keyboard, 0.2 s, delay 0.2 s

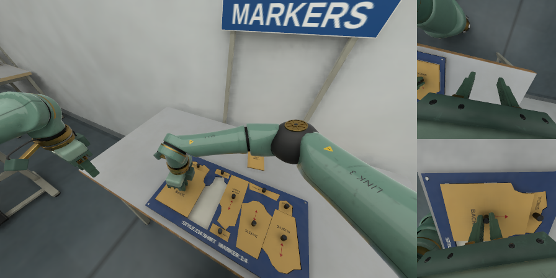R -94 491 266, 0 100 1, 25 0 97, 13. L -378 368 255, 0 100 0, -90 0 44, 49. Base. Camera 525, 0 68 73, 100 0 0

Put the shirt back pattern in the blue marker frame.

R> f3 x12
